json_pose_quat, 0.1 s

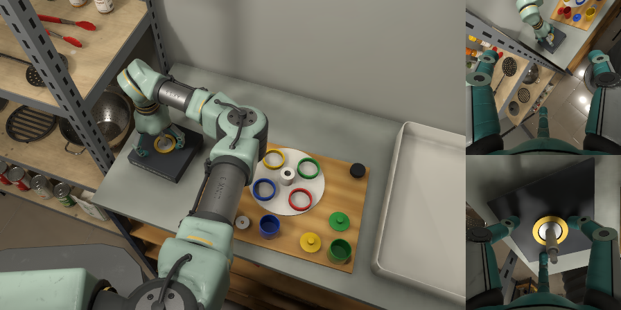R 564 -119 892, 0 0 -100, -98 -20 0, 84, tips 0 -50 147, 43 25 147, -43 25 146. L 373 136 1263, 46 -51 -73, -80 -60 -8, 142, tips 0 82 147, 71 -41 147, -71 -41 147. Base. Camera -30 -308 1784, 52 0 -86, -5 -100 -3
{"right": {"position": [0.564, -0.119, 0.892], "rotation": [0.001, 0.776, -0.631, 0.000], "gripper": 0.084, "thumb": [0.000, -0.050, 0.147], "index": [0.043, 0.025, 0.147], "middle": [-0.043, 0.025, 0.146]}, "left": {"position": [0.373, 0.136, 1.263], "rotation": [0.129, 0.826, -0.428, 0.343], "gripper": 0.142, "thumb": [0.000, 0.082, 0.147], "index": [0.071, -0.041, 0.147], "middle": [-0.071, -0.041, 0.147]}, "base": [0.000, 0.000, 0.000]}

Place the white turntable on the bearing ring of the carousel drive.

{"right": {"position": [0.564, -0.120, 0.895], "gripper": 0.086, "thumb": [0.000, -0.051, 0.147], "index": [0.044, 0.026, 0.147], "middle": [-0.044, 0.026, 0.146]}, "left": {"rotation": [0.128, 0.826, -0.428, 0.343]}}
